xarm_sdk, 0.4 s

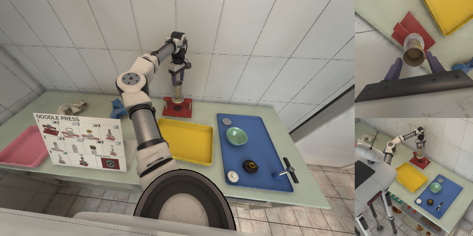R 888 73 1053, 0 0 -100, -84 55 0, 64. Base. Camera 246 8 1473, 64 7 -77, 11 -99 0
arm.set_servo_cartesian([888.3, 73.1, 1053.0, -179.9, -0.1, -123.4])
arm.set_gripper_position(492)
base.move(0.0, 0.0, 0.0)

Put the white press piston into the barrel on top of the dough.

arm.set_servo_cartesian([880.1, 66.0, 1069.3, -179.9, -0.1, -123.2])
